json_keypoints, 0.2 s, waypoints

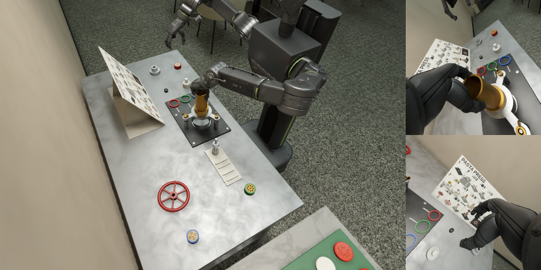R 437 -299 292, 0 1 -100, 100 -1 0, 58, tips 12 4 105, 20 75 106, 5 75 106, -8 34 55, -18 33 50. L 457 -16 202, -1 0 -100, -35 94 1, 48, tips 12 -9 104, 20 -70 105, 5 -69 105, -8 -36 47, -18 -35 43. Base. Camera 816 653 916, -29 -53 -80, -88 48 0
{"right": {"points": [437.2, -299.5, 411.6, 398.2, -298.5, 291.6, 476.5, -299.2, 291.7], "thumb": [12.0, 3.9, 104.5], "index": [20.4, 74.9, 105.6], "middle": [4.9, 74.6, 105.5], "ring": [-8.4, 34.3, 55.2], "little": [-18.0, 32.6, 49.8]}, "left": {"points": [459.2, -16.5, 322.5, 445.7, 16.0, 202.8, 469.3, -48.1, 202.2], "thumb": [12.3, -8.8, 104.1], "index": [19.8, -70.4, 105.2], "middle": [5.1, -69.0, 105.3], "ring": [-8.5, -36.0, 46.6], "little": [-18.3, -34.8, 42.6]}, "base": [0.0, 0.0, 0.000]}

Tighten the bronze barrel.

{"right": {"points": [437.2, -298.9, 411.7, 398.0, -298.0, 291.7, 476.6, -298.7, 291.8], "index": [20.3, 74.5, 105.6], "middle": [4.9, 74.5, 105.5], "ring": [-8.4, 34.3, 55.3], "little": [-17.9, 32.5, 49.7]}, "left": {"points": [460.4, -15.5, 321.1, 454.1, 12.4, 201.5, 460.9, -41.3, 200.9], "thumb": [12.6, -30.3, 101.4], "index": [18.7, -58.4, 104.1], "middle": [5.0, -57.2, 103.0], "ring": [-8.7, -35.4, 47.2], "little": [-17.7, -33.8, 43.4]}, "base": [0.2, 0.4, 0.000]}
